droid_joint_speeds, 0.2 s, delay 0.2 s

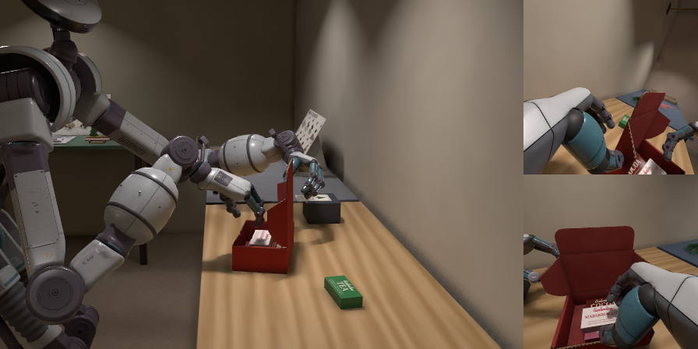R joints 36 30 -21 138 8 -93 83, 614 -155 130, 33 41 -85, 79 -61 1, 48, tips 21 25 153, 30 90 154, 5 97 157. L joints 70 24 -38 81 99 -62 -2, 773 -47 164, -41 -70 -58, -76 61 -20, 45, tips 23 -25 154, 30 -90 154, 6 -90 154. Torso joints 456. Base. Camera 499 -1500 566, 11 97 -23, 99 -12 0

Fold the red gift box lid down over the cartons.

[-0.37, 0.48, 0.72, 0.04, 0.88, 0.38, -0.42, 0.62, 0.000, 0.000, 0.000, 0.000, 0.000, 0.000, 0.000, 0.000, 0.000, -0.03, -0.01, 0.11, 0.01, 0.07, 0.03, -0.19, 0.63, 0.000, 0.000, 0.000, 0.000, 0.000, 0.000, 0.000, 0.000, 0.000, 0.000, 0.000, 0.000, 0.00]
